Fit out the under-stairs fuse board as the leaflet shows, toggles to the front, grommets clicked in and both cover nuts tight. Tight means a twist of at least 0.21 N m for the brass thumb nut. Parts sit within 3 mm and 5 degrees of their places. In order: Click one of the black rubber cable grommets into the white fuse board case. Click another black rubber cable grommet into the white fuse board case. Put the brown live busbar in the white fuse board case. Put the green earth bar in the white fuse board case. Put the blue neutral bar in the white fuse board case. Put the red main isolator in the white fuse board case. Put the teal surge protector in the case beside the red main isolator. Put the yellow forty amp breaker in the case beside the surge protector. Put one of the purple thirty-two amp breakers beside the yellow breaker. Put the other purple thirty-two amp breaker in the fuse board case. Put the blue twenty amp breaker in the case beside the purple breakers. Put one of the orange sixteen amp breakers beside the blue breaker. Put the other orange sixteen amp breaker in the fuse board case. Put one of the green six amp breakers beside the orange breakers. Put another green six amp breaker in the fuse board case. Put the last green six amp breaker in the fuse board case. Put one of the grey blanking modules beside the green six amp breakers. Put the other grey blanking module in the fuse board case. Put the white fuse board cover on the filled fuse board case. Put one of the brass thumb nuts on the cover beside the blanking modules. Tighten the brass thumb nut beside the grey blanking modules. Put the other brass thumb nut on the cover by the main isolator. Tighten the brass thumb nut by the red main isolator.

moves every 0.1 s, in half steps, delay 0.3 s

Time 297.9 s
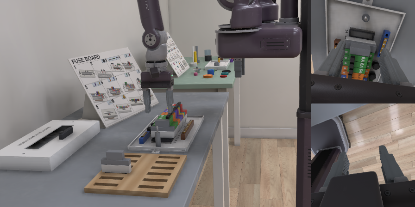C513 R591576693500600499539501592058e592449684 L500578559500600500403500525062e499451556

L465500424
L464500425
L462500427
L464500425
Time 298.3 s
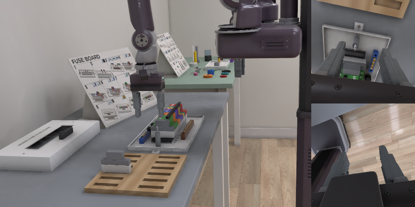C513 R591576692500600500539500592058e592449684 L493578545501600500403500525062e497451544

L464500423
L463498421
L463498421
L465500421
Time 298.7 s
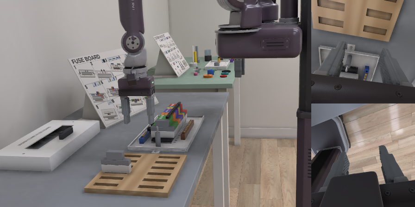C513 R591576692500600500539501592058e592449684 L486578530501600500403501525062e495452531

L464502423
L465506421
L468514424
L478534448
